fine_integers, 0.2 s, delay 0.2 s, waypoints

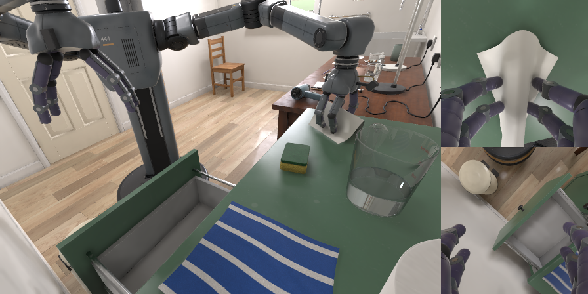R 677 39 1008, 0 0 -100, 0 100 0, 151, tips 22 -87 176, 22 87 176, -22 87 176, -22 -87 176. L 582 709 824, 0 0 -100, 45 -89 0, 44, tips 22 35 174, 22 -28 173, -22 -25 173, -22 26 173. Camera 1178 256 1160, -85 10 -52, 16 98 -8
67723,3851,100829,8,-31415,-5,15130,2211,-8740,17601,2211,8719,17607,-2211,8719,17607,-2211,-8720,17607,58199,70852,82379,30542,7264,39,4354,2186,3508,17426,2211,-2766,17336,-2211,-2546,17294,-2211,2558,17301

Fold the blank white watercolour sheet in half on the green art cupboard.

67761,3897,100784,1,-31412,0,15130,2211,-8739,17601,2211,8718,17607,-2211,8718,17607,-2211,-8718,17607,58097,70917,82543,30582,7310,76,2018,2185,2308,17226,2211,-1366,17036,-2211,-1346,16994,-2211,1258,17001
